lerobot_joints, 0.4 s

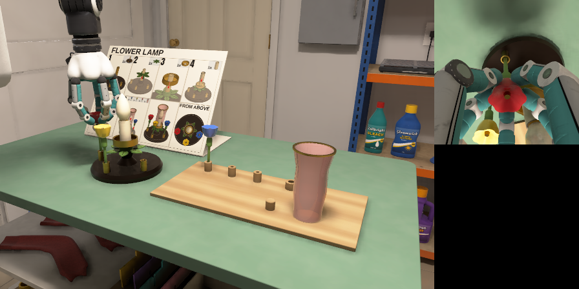R joints -23 52 87 -3 40 102, 618 226 127, 3 -3 -100, 23 -97 3, 26, tips 0 -21 146, 20 -7 146, 12 17 146, -12 17 146, -19 -6 147. Torso joints 830. Base. Camera -17 -339 338, 87 36 -33, 38 -92 1
{"j1.pos": -22.8, "j2.pos": 52.3, "j3.pos": 87.1, "j4.pos": -3.0, "j5.pos": 39.7, "j6.pos": 102.0, "grip.pos": 16, "thumb_x.pos": 0.0, "thumb_y.pos": -21.0, "thumb_z.pos": 145.7, "index_x.pos": 20.4, "index_y.pos": -6.6, "index_z.pos": 146.2, "middle_x.pos": 12.4, "middle_y.pos": 16.7, "middle_z.pos": 146.4, "ring_x.pos": -12.1, "ring_y.pos": 16.7, "ring_z.pos": 146.0, "little_x.pos": -18.7, "little_y.pos": -6.1, "little_z.pos": 146.5, "t1.pos": 830.0, "forward.pos": 0.0, "left.pos": 0.0, "turn_left.pos": 0.0}

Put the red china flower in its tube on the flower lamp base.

{"j1.pos": -22.8, "j2.pos": 53.2, "j3.pos": 86.9, "j4.pos": -3.0, "j5.pos": 39.0, "j6.pos": 102.1, "grip.pos": 7, "thumb_x.pos": 0.0, "thumb_y.pos": -10.5, "thumb_z.pos": 141.0, "index_x.pos": 3.5, "index_y.pos": -2.4, "index_z.pos": 137.3, "middle_x.pos": 0.8, "middle_y.pos": 3.4, "middle_z.pos": 137.4, "ring_x.pos": -2.2, "ring_y.pos": 5.6, "ring_z.pos": 137.9, "little_x.pos": -2.7, "little_y.pos": -0.2, "little_z.pos": 137.6, "t1.pos": 830.0, "forward.pos": 0.0, "left.pos": 0.0, "turn_left.pos": 0.0}
